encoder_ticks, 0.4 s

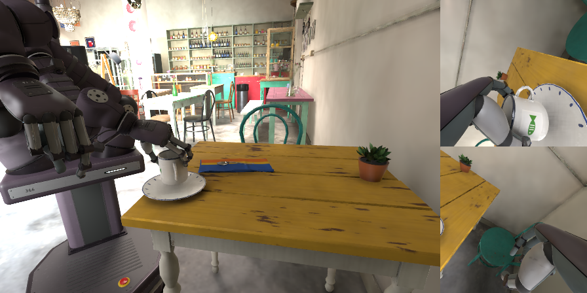R joints -45 33 -26 88 4 34 -14, 650 -5 193, 0 0 -100, 84 54 0, 19, tips 15 17 139, 15 67 140, 6 35 80, -9 32 70, -22 32 63. L joints -83 64 -70 131 -31 32 80, 481 233 90, -19 50 -85, -76 -62 -19, 72, tips 15 1 140, 24 -85 141, 6 -87 140, -9 -36 58, -23 -36 52. Torso joints 388. Camera 1097 19 343, -81 50 -31, 53 84 -3
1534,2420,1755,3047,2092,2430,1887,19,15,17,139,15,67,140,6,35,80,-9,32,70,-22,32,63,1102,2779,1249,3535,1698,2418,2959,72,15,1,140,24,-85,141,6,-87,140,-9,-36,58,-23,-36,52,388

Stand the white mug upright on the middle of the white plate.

1534,2420,1755,3047,2092,2430,1887,19,15,16,139,15,68,141,6,35,80,-9,32,70,-22,32,62,1106,2773,1251,3534,1687,2419,2966,57,15,-20,139,23,-77,140,6,-73,138,-9,-36,57,-23,-36,52,388
